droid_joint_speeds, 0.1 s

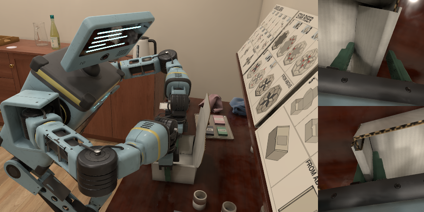R joints 127 36 -95 111 84 -83 -111, 503 -136 25, 10 1 -99, -11 99 0, 9. L joints 141 22 -112 102 -78 72 -99, 499 71 29, 0 -1 -100, -10 99 -1, 65. Torso joints 276. Base. Camera 609 -873 669, -18 88 -43, 98 22 4

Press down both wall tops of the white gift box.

[0.00, 0.00, 0.00, 0.00, 0.00, 0.00, 0.00, 1.00, 0.00, 0.00, 0.00, 0.00, 0.00, 0.00, 0.00, 0.41, 0.000, 0.000, 0.000, 0.00]
